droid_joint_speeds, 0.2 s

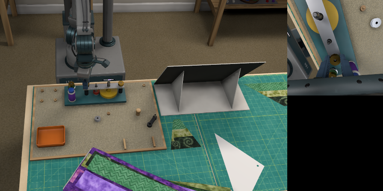R joints 29 -5 29 131 3 54 -77, 370 12 93, 0 0 -100, 97 -25 0, 23. Torso joints 459. Base. Camera 1443 -17 1223, -65 18 -74, 16 98 9

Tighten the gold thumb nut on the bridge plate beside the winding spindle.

[0.10, 0.00, 0.09, 0.00, 0.02, -0.01, 2.11, 0.86, 0.000, 0.000, 0.000, 0.00]
